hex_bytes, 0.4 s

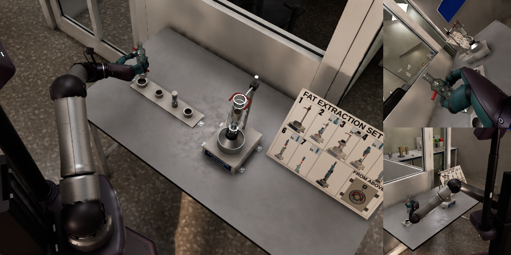R -160 1118 1078, 61 11 79, 79 0 -61, 31, tips 15 26 123, 24 71 125, 6 72 124, -10 42 56, -22 42 51. Camera 1313, 3 83 56, 100 -3 0

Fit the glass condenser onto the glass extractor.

AE5A79713800800800D4D800800800800800800800800800800800800800800800
